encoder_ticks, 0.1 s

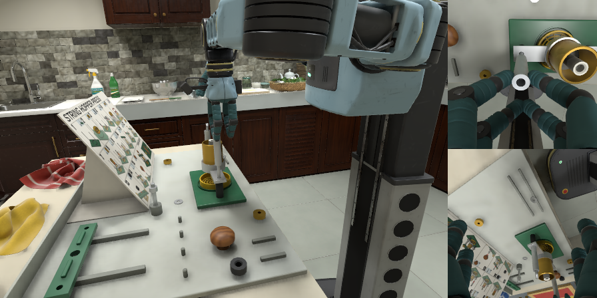R joints 89 88 -75 126 -74 88 60, 379 -295 249, 9 24 -97, -94 35 0, 112, tips 18 -66 131, 19 66 131, -19 66 131, -19 -66 131. L joints 95 35 -90 118 -85 91 2, 377 71 200, 0 0 -100, 16 -99 0, 12, tips 19 12 131, 19 -16 131, -19 -4 130, -19 7 130. Torso joints 753. Base. Camera 398 680 377, -3 -94 -34, -100 5 -4
3065,3054,1192,3480,1206,3055,2727,112,18,-66,131,19,66,131,-19,66,131,-19,-66,131,3133,2445,1026,3390,1086,3081,2076,12,19,12,131,19,-16,131,-19,-4,130,-19,7,130,753,0,0,2048

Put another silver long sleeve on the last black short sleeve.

3065,3054,1192,3480,1206,3055,2727,112,18,-66,131,19,66,131,-19,66,131,-19,-66,131,3125,2445,1018,3391,1074,3073,2077,0,19,3,127,19,2,124,-19,9,123,-19,-7,124,753,0,0,2048
